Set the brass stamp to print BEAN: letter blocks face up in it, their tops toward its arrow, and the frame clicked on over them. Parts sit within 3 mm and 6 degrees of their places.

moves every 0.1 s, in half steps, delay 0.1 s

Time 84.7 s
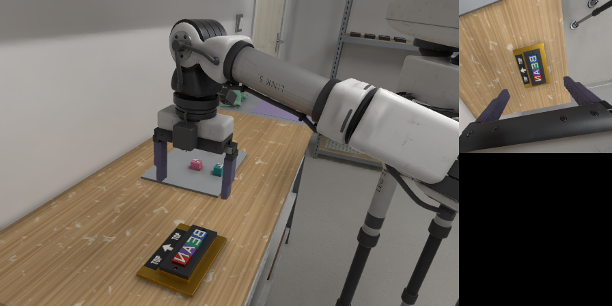C525 R493576375500600499593500464110e568535327

hold
hold
hold
hold
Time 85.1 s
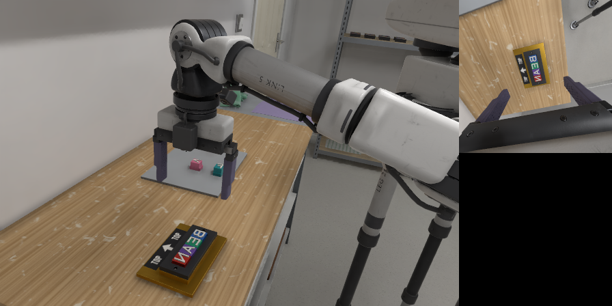C525 R493576375500600499593500464110e568535327

done
